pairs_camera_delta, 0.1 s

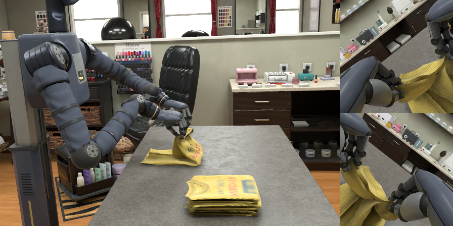R 42 86 1461, 37 86 34, 92 -39 0, 0, tips 15 37 125, 22 51 126, 4 50 125, -12 47 122, -28 49 109. L 63 58 1583, 33 94 0, -87 30 40, 0, tips 15 -37 126, 22 -52 126, 3 -52 126, -13 -47 121, -27 -49 109. Base. Camera 543, -4 -97 -23

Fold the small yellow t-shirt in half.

R: position x=-16 y=+9 z=+3 rotation rx=-0.6 ry=+0.6 rz=-2.7 thumb thumb_x=+2 thumb_y=+23 thumb_z=-9 index index_x=-2 index_y=-14 index_z=-6 middle middle_x=+1 middle_y=-6 middle_z=-3 ring ring_x=+0 ring_y=+1 ring_z=+0 little little_x=+0 little_y=+0 little_z=+0 | L: position x=-16 y=+9 z=+4 rotation rx=-0.1 ry=+0.6 rz=-2.4 grip=-1 thumb thumb_x=+2 thumb_y=-27 thumb_z=-11 index index_x=-2 index_y=+15 index_z=-6 middle middle_x=+1 middle_y=+8 middle_z=-4 ring ring_x=+0 ring_y=+0 ring_z=+0 little little_x=+0 little_y=-1 little_z=+0 | base forward=+0 left=+0 turn_left=+0.0
